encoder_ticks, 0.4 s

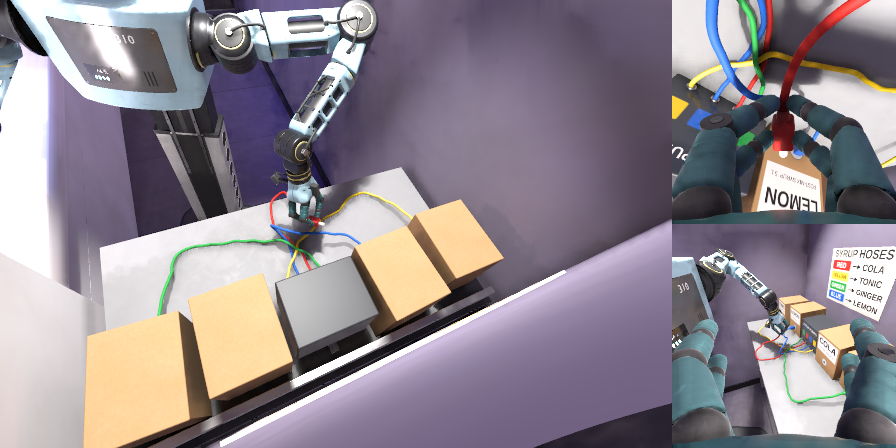R joints 16 35 18 123 -53 89 -127, 353 -165 1307, -4 100 -7, 100 4 -2, 112, tips 19 -66 131, 19 66 131, -19 66 131, -19 -66 131. L joints 53 109 -85 140 51 -59 17, 310 420 979, 26 21 -94, -85 52 -11, 5, tips 19 10 132, 19 -11 132, -19 -16 131, -19 15 130. Torso joints 811. Base. Camera 758 386 1689, -51 13 -85, 4 99 13
2230,2444,2248,3449,1448,3055,608,112,19,-66,131,19,66,131,-19,66,131,-19,-66,131,2646,3287,1082,3637,2627,1382,2237,5,19,10,132,19,-11,132,-19,-16,131,-19,15,130,811,0,0,2048

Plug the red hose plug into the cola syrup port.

2229,2444,2249,3449,1449,3055,608,112,19,-66,131,19,66,131,-19,66,131,-19,-66,131,2666,3034,1165,3598,2702,1234,2135,0,18,-28,103,19,37,85,-19,32,91,-19,-32,91,811,0,0,2048
